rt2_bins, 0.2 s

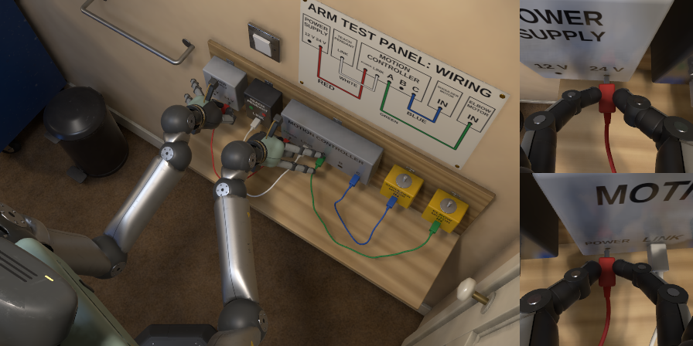R 693 146 135, 68 8 -73, 17 -98 5, 9, tips 0 -14 144, 23 104 128, 0 13 146, -23 104 128. L 658 333 136, 66 17 -73, 18 -98 -6, 9, tips 0 15 143, 23 -104 128, 0 -12 145, -23 -104 128. Base. Camera 226 -325 1395, 26 33 -91, 71 -70 -5

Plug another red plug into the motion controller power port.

0 132 128 128 128 128 128 255 128 128 128 128 128 128 128 128 128 128 128 128 131 129 128 128 128 128 255 128 128 128 128 128 128 128 128 128 128 128 128 128 128 128
